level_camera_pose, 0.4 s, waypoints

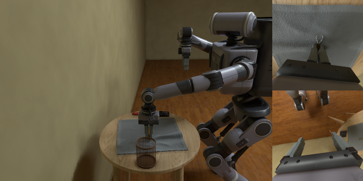R 298 344 1347, 0 100 0, -11 0 -99, 94. L 43 574 912, 0 100 -2, -100 0 10, 10. Camera 1312, -1 35 94, 100 3 0
R575586587500600500489500401094 L511644478500600498400500510010

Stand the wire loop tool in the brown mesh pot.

L511642478500600498400500510005
